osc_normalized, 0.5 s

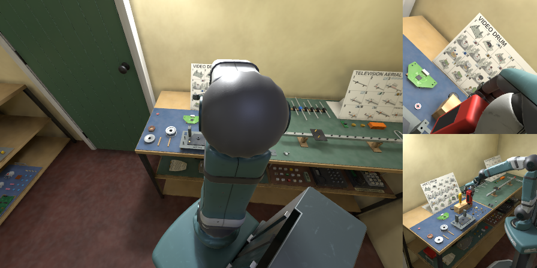R 384 -313 251, 0 -1 -100, 70 -72 1, 37, tips 15 20 124, 21 70 125, 4 73 125. Base. Head -43 49. Camera -2 120 735, 49 -45 -75, -68 -73 0

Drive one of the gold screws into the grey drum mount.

[0.006, 0.193, -0.067, -0.011, 0.002, 0.079, 0.54, 0.000, 0.000, 0.000, 0.000, 0.000, 0.000, 0.000, 0.000, 0.000, 0.000, 0.000, 0.000, 0.000, 0.000]
